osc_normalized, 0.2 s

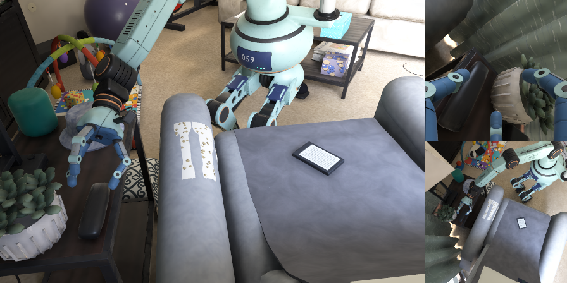R 856 39 606, 81 39 -44, 58 -68 45, 81, tips 0 -49 147, 42 24 146, -42 24 147. Camera 1088 493 1025, -66 -44 -61, -54 84 -3

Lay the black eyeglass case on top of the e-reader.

[0.000, -0.001, 0.000, 0.000, 0.000, 0.000, -0.14, 0.000, 0.000, 0.000, 0.000, 0.000, 0.000, 0.000, 0.000, 0.000]
